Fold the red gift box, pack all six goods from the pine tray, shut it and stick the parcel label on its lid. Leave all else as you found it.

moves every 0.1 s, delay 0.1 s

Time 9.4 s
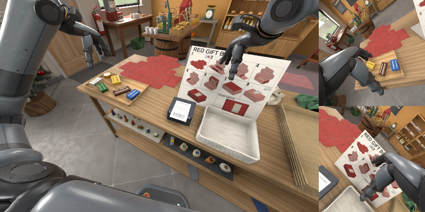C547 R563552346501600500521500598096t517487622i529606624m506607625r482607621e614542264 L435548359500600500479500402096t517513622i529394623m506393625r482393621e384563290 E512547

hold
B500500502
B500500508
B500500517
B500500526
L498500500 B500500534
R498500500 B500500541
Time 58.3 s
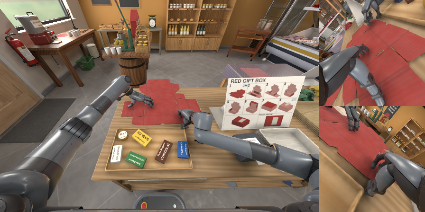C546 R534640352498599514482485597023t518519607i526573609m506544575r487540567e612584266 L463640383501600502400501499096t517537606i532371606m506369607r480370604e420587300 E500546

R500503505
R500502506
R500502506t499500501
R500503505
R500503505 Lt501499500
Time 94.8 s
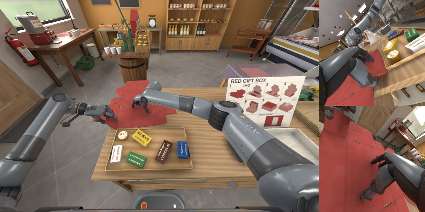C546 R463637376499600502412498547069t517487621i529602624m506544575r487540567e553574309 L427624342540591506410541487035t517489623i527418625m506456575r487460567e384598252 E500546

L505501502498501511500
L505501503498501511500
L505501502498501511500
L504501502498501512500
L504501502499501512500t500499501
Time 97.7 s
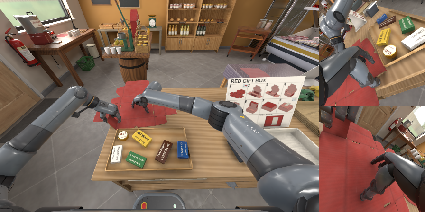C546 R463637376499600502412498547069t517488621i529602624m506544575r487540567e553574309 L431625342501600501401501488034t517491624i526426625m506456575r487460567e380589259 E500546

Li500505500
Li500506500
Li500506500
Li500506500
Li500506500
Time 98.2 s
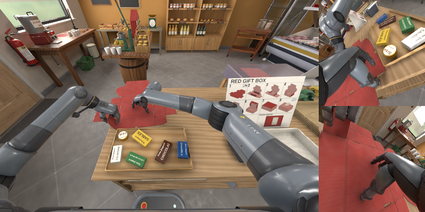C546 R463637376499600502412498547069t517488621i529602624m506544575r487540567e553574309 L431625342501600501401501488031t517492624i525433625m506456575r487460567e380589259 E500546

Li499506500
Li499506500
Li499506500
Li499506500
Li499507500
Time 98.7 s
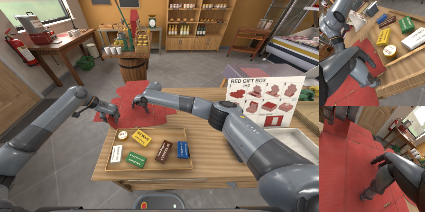C546 R463637376499600502412498547069t517488621i529602624m506544575r487540567e553574309 L431625342501600501401501488026t517492624i524443625m506456575r487460567e380589259 E500546

Lt500496500i500503499
Lt500490499i499507496m500500498r500500498
Lt501483498i499512493m500500497r500500497
Lt501480497i499515492m500500497r500500497
Lt501485498i499510495m500500497r500500497
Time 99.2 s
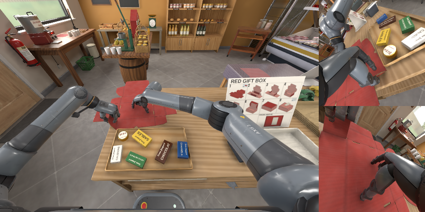C546 R463637376499600502412498547069t517488621i529602624m506544575r487540567e553574309 L431625342501600501401501488013t517484623i523454622m506456573r487460565e380589259 E500546

Lt501486498i499509498m500500497r500500497
Lt501488498i499508498m500500497r500500497
Lt501486497i499510495m500500497r500500497
L500502502t501481495i499510494m500500497r500500497
Lm500500497
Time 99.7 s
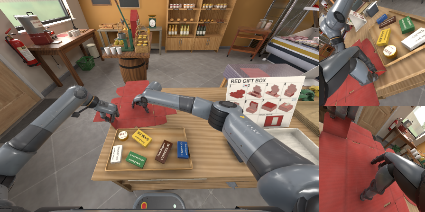C546 R463637376499600502412498547068t517488622i529602624m506544575r487540567e553574309 L431625342500600501401501488001t517476623i523462620m506456569r487460561e380589259 E500546

Lm500500497r500499498
Lt502481495m500500497
hold
Lm500499498r500499499
hold
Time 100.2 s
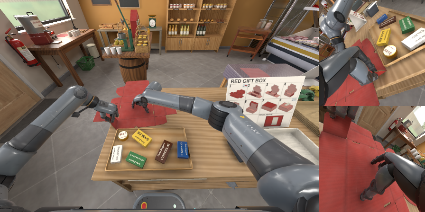C546 R463637376499600502412498547068t517488622i529602624m506544575r487540567e553574309 L431625342500600501401501488000t517475623i523462620m506456564r487459558e380589259 E500546

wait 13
L502502502
L504502502
L506502503
L506501505499501500500
L505500506i499511493r500499499
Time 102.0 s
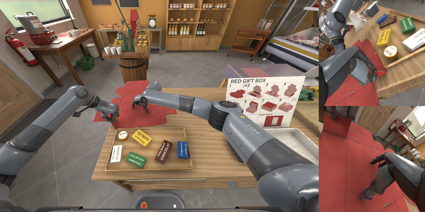C546 R463637376499600502412498547068t517488622i529602624m506544575r487540567e553574309 L433624343500600501401500488000t517475623i523461620m506455563r487458557e381589261 E500546

L503498508500500500500
L501498510
L500498510
L499498511
L499499512
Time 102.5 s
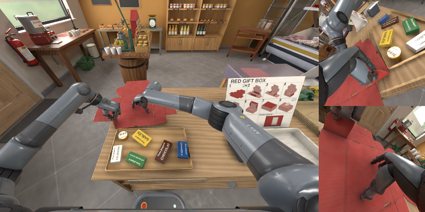C546 R463637376499600502412498547068t517488622i529602624m506544575r487540567e553574309 L434623345500600500401500488000t518475623i523461620m506455563r486457556e382589263 E500546

L499499512
L499499512
L499500512
L498500513t500482496i499512493
L498501512
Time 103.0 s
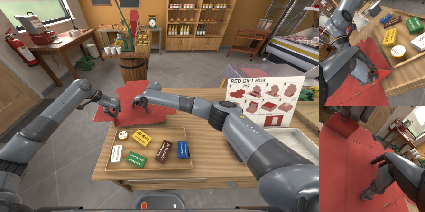C546 R463637376499600502412498547068t517488622i529602624m506544575r487540567e553574309 L434621350500600500401500488000t518475623i523461620m506455563r486457556e384588267 E500546

L498501512
L498502513
L498502513
L498503511
L499504510
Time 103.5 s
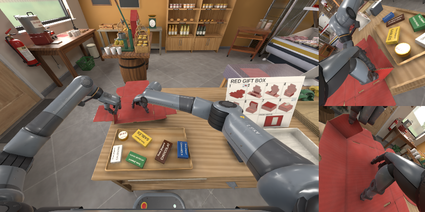C546 R463637376499600502412498547068t517488622i529602624m506544575r487540567e553574309 L433620355500600500401500488000t519475623i523461620m506455563r486457556e386587272 E500546

Rt502504501 L499504509t499483495i499513492
L498504508
hold
hold
hold
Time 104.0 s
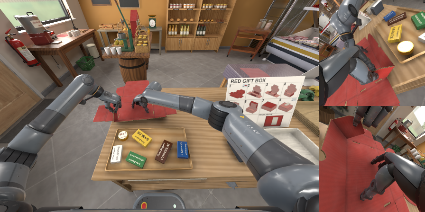C546 R463637376499600502412498547068t517488622i529602624m506544575r487540567e553574309 L433620357500600500401500488000t518475623i523461620m506455563r486457556e387587273 E500546

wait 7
Rt502503500 Lt498483495i499513492
hold
hold
L499503504
hold
hold
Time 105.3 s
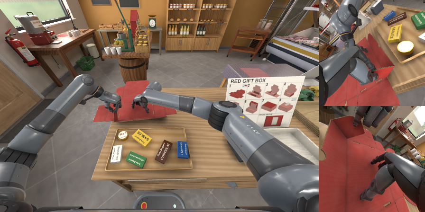C546 R463637376499600502412498547068t517488621i529602624m506544575r487540567e553574309 L433620357500600500401500488000t518475623i523461620m506455563r486457556e387587274 E500546

hold
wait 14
L499503505
L499503508
L499504510t497483495i499514491
L499504511
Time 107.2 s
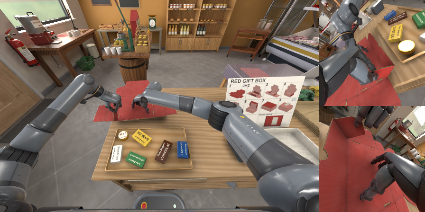C546 R463637376499600502412498547068t517488621i529602624m506544575r487540567e553574309 L433621358500600500401500488000t518475623i523461620m506455563r486457556e387587274 E500546

L498504511
L498505511
L498506511
L498507511
L498507510
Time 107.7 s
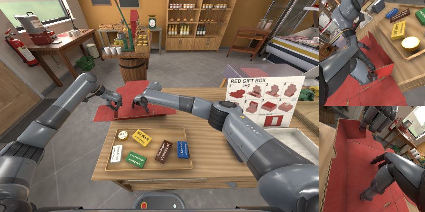C546 R463637376499600502412499547068t517488621i529602624m506544575r487540567e553574309 L432622362500600500401500488000t516475623i523462620m506455563r486457556e389587278 E500546

L498507510
L497508510t500482496
L497508509
L498508509
L498509509
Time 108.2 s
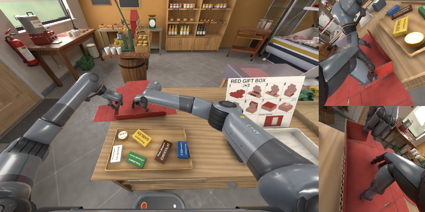C546 R463637376499600502412499547068t517488621i529602624m506544575r487540567e553574309 L432624366500600500401500488001t516476623i523462620m506455563r486457556e392587281 E500546

L498510509
L498510509
L499509508
L498508507
L497507506
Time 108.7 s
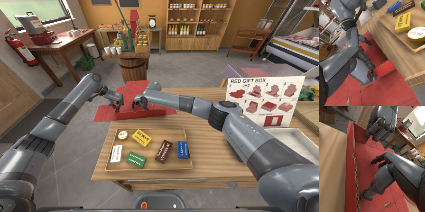C546 R463637376499600502412499547068t517488621i529602624m506544575r487540567e553574309 L432628369500600500401500488001t516476624i523462620m506455563r486457556e394587283 E500546

L497506505
hold
hold
hold
hold
Lt501482495
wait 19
Lt502482495
hold
hold
hold
hold
hold
hold
hold
hold
hold
hold
L500504503
L502504503
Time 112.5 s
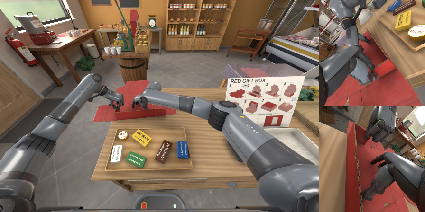C546 R463637376499600502412499547068t517488621i529602624m506544575r487540567e553574309 L431629370500600500401500488000t517475623i523462620m506455563r486457556e395587284 E500546

L504504503
L506503503
hold
hold
hold
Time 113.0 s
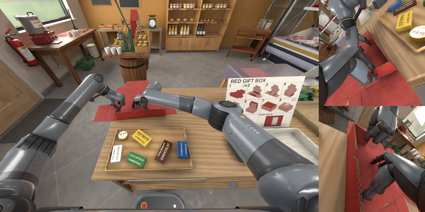C546 R463637376499600502412498547068t517488621i529602625m506544575r487540567e553574309 L433629370500600500401500488000t516476623i523463619m506455563r486457556e395588284 E500546

hold
L499502502t502484496i499511493
L498501501t501493499i500505497
Rt501504501 L497500500t500501500i500499500
L495500500t500501500
L495500501t500501500i500499501
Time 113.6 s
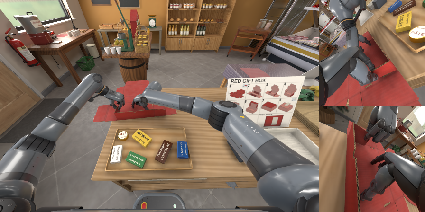C546 R463637376499600502412498547068t517488621i529601625m506544575r487540567e553574309 L433628369500600500401500488003t516477623i523462620m506455563r486457556e395587283 E500546

L495499501t500502500i500498501
Rt501504501 L495492503t500504500i500495501m500500501r500500501
L495483504t501508500i502477504m500501505r500501505
L491478506t501511500i503474504m500500506
L487477508t501513500i503470503m500500506r500501505
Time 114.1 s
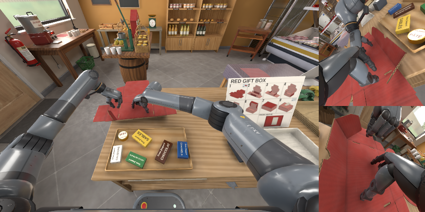C546 R463637376499600502412498547068t517488621i529601625m506544575r487540567e553574309 L430622370500600500401500488015t517484624i524448623m506456566r487458559e394586284 E500546

L484480510t500512500i502477501m500500506r500501505
L483485510t500507500m500501505r500501505
L489493507t500501500i501493500m500501504r500501504
Lt500497500i500497500
Lt500496500
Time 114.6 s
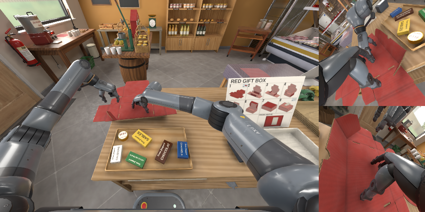C546 R463637376499600502412498547068t517488621i529601625m506544575r487540567e553574309 L423613373500600500401500488041t517496624i527420625m506456574r487459566e394580287 E500546

Lt500496500
Lt500496500
hold
L499502502
L499502503
Rt500504501
hold
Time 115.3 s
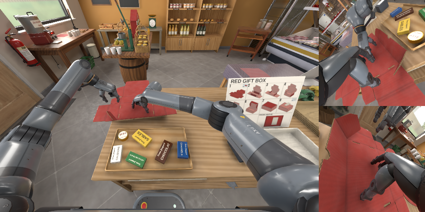C546 R463637376499600502412498547068t517488621i529601625m506544575r487540567e553574309 L423614374500600500401500488036t517490624i527419625m506456575r487460567e394580288 E500546

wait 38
Rt501504500
hold
hold
Rt501504501
hold
hold
hold
hold
hold
hold
hold
Rt501504501
hold
hold
hold
hold
hold
hold
